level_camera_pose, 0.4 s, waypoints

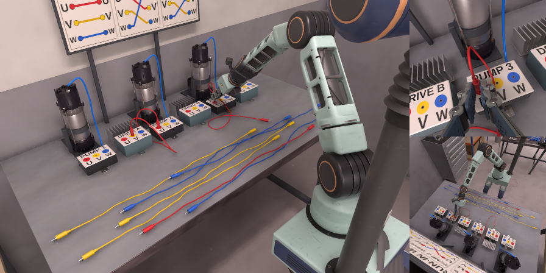R 27 633 1236, -38 70 60, 84 -2 55, 11. Base. Camera 715, -2 56 83, 100 4 0
R507658559462570560584498555011 B500500500

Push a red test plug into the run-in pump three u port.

R507659560462571559584499555000
